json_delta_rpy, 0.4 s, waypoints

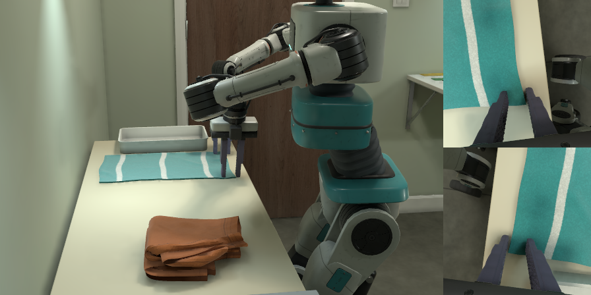R 342 -293 775, 2 13 -99, 98 19 4, 31. L 302 -88 775, 6 -11 -99, -98 -20 -4, 31. Base. Camera 230 1459 1344, 6 -95 -30, -100 -6 0

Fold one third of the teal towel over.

{"right": {"position": {"x": -1.1, "y": -0.4, "z": -3.1}, "rotation": {"roll": 0.0, "pitch": 0.6, "yaw": 0.0}}, "left": {"position": {"x": -0.2, "y": 0.1, "z": -3.0}, "grip": 0.22}, "base": {"forward": 0.0, "left": 0.1, "turn_left": 0.0}}
